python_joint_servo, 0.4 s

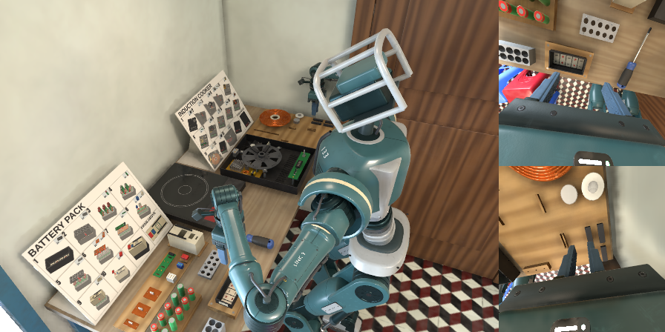R joints 86 92 -96 77 -87 80 -14, 337 -636 886, 0 1 -100, -2 -100 -1, 22. L joints 61 81 -52 134 -87 99 52, 312 312 970, 0 -1 -100, 1 -100 1, 80. Torso joints 372. Base. Camera -57 912 1856, 34 -69 -64, -91 -41 -4
right.servo_j([1.497, 1.609, -1.677, 1.343, -1.520, 1.401, -0.251])
right.gripper.move(0.022)
left.servo_j([1.068, 1.413, -0.914, 2.332, -1.512, 1.733, 0.907])
left.gripper.move(0.080)
torso.move(0.372)
base.move(0.000, 0.000, 0.000)

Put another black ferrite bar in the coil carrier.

right.servo_j([1.416, 1.584, -1.736, 1.264, -1.470, 1.267, -0.341])
